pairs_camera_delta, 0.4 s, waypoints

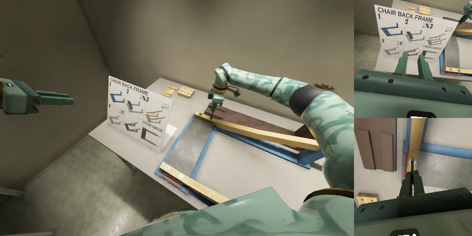R 205 -53 670, 0 65 76, -16 75 -65, 6. L -354 -60 377, 41 -5 91, 83 43 -35, 24. Base. Head -14 49. Camera 607, 0 -66 -75

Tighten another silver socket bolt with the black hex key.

R: position x=+1 y=+1 z=+1 rotation rx=-0.2 ry=+1.4 rz=+1.6 grip=-6 | L: position x=+0 y=+0 z=+0 | base forward=+0 left=+0 turn_left=+0.0 | head pan=-0.1 tilt=+0.0
